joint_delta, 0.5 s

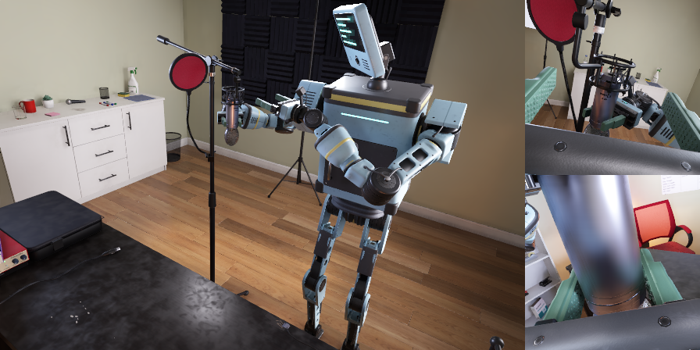R joints -47 37 73 112 -27 73 -75, 205 -508 445, 73 68 3, 68 -73 1, 52. L joints 72 -14 -69 103 -143 23 28, 221 -329 578, -9 -98 18, -100 9 1, 110. Torso joints 518. Camera 1320 334 855, -78 -47 -41, -54 84 6

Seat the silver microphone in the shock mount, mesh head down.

R471406530622433308552490 L498501500502499500500500
